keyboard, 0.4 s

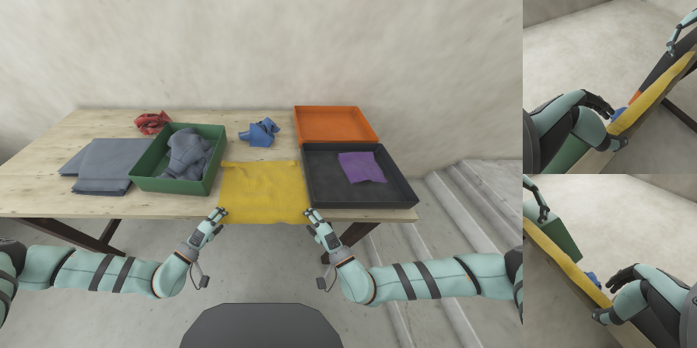R 148 520 238, -33 59 74, -24 -81 53, 41, tips 13 13 104, 18 68 105, 4 66 105. L -123 518 240, 41 59 70, -29 81 -51, 40, tips 13 -13 104, 18 -65 105, 4 -66 105. Base. Head 0 40. Camera 1320, 0 77 64, 100 0 0

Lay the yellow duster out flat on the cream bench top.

R> r2 w7 k1 q1 z3 thumb 0 -8 1 index 0 4 1 middle 0 3 1 L> d1 f5 w4 z4 thumb 0 -1 0 index 0 -1 0
